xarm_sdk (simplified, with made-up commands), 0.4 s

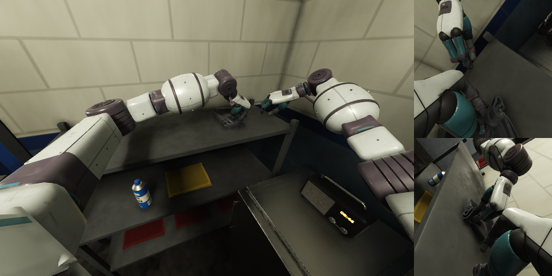R 907 40 1268, 38 37 -84, -40 89 21, 13, tips 22 34 153, 23 81 155, 9 55 93. L 826 185 1230, 25 23 -94, -72 69 -2, 0, tips 18 -48 152, 29 -71 155, 9 -55 80. Head 25 33. Camera 115 37 1563, 76 35 -54, 42 -91 0
right.set_servo_cartesian([906.9, 40.3, 1268.5, 165.9, 29.5, -162.6])
right.set_gripper_position(93)
right.move_thumb(21.9, 34.3, 153.0)
right.move_index(23.1, 80.9, 155.1)
right.move_middle(8.7, 54.7, 93.4)
left.set_servo_cartesian([825.6, 185.1, 1230.5, -178.5, 19.7, -133.3])
left.set_gripper_position(0)
left.move_thumb(17.6, -47.8, 152.2)
left.move_index(28.7, -70.8, 154.7)
left.move_middle(8.5, -54.8, 79.6)
head.move(25.0, 33.0)

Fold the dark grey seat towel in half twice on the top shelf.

right.set_servo_cartesian([908.3, 40.6, 1267.7, 165.9, 29.4, -162.6])
right.set_gripper_position(91)
right.move_thumb(21.7, 34.5, 153.4)
right.move_index(23.1, 80.8, 155.0)
left.set_servo_cartesian([826.9, 186.6, 1225.0, -178.9, 19.8, -133.6])
left.move_thumb(24.4, -73.9, 141.8)
left.move_index(28.7, -45.9, 144.1)
left.move_middle(8.5, -55.6, 78.3)
